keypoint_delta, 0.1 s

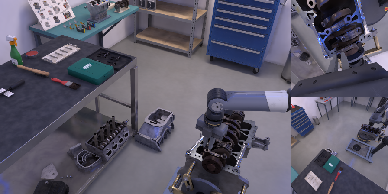R 265 832 807, 0 100 0, 78 0 -62, 13. Base. Camera 1864, 1 60 80, 100 -2 0

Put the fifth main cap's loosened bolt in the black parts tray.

R499497501507500483494500516 B500500500
